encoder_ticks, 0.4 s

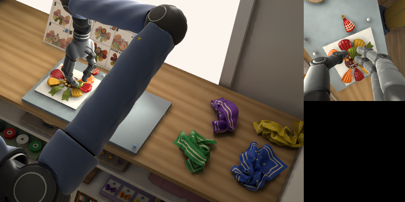R joints 118 12 -115 101 -70 36 21, 670 51 77, -23 -4 -97, -88 43 19, 23, tips 0 -32 177, 15 16 178, -15 12 179. Torso joints 554. Camera -436 -730 1416, 63 27 -73, 47 -88 8
3387,2182,742,3193,1252,2457,2288,23,0,-32,177,15,16,178,-15,12,179,554

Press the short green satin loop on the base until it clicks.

3431,2078,668,3125,1218,2526,2235,23,0,-31,177,15,15,178,-15,12,179,553
